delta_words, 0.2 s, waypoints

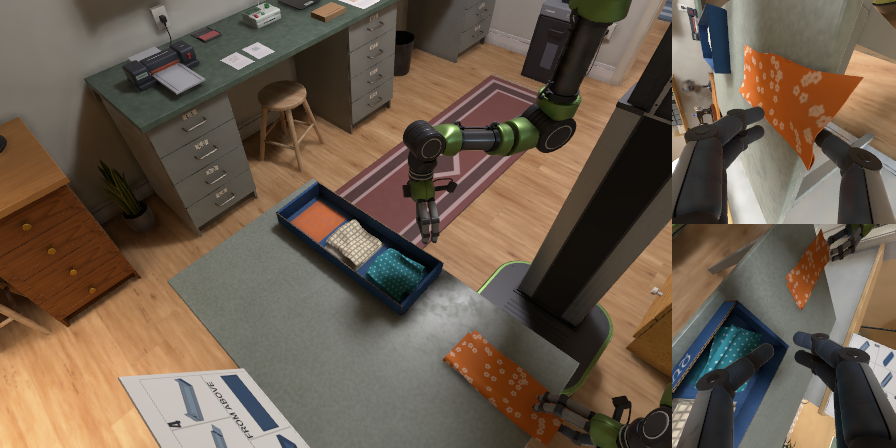R 173 795 613, 8 67 -74, 7 -74 -66, 22, tips 0 -20 145, 12 18 147, -12 19 146. L 378 917 232, -62 59 52, 45 81 -37, 42, tips 0 30 146, 12 -29 147, -12 -29 147. Base. Camera 950, -5 77 64, 100 7 0

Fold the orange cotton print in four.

R right 0 open 1t500500500i500500500m500500500 L right 1 down 3 near 2 close 23t500487500i500512500m500512500 B500500500
